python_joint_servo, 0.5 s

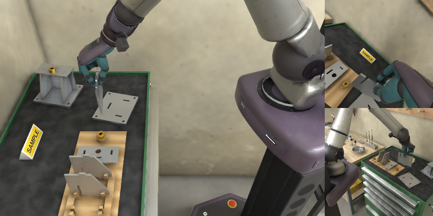R joints 9 39 -42 108 -90 -38 81, 478 -289 184, 0 0 -100, 97 -23 0, 0, tips 15 38 124, 23 51 125, 6 52 125, -10 43 56, -22 42 51. Torso joints 902. Base. Camera 540 406 720, -26 -68 -69, -94 35 0
arm.servo_j([0.164, 0.677, -0.737, 1.887, -1.571, -0.669, 1.413])
arm.gripper.move(0.000)
arm.move_thumb(0.015, 0.038, 0.124)
arm.move_index(0.023, 0.051, 0.125)
arm.move_middle(0.006, 0.052, 0.125)
arm.move_ring(-0.010, 0.043, 0.056)
arm.move_little(-0.022, 0.042, 0.051)
torso.move(0.902)
base.move(0.000, 0.000, 0.000)

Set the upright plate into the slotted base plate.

arm.servo_j([0.268, 0.832, -0.715, 1.868, -1.278, -0.562, 1.372])
arm.move_thumb(0.020, 0.073, 0.104)
arm.move_index(0.018, 0.030, 0.114)
arm.move_middle(0.005, 0.034, 0.114)
arm.move_ring(-0.011, 0.042, 0.056)
arm.move_little(-0.021, 0.041, 0.052)
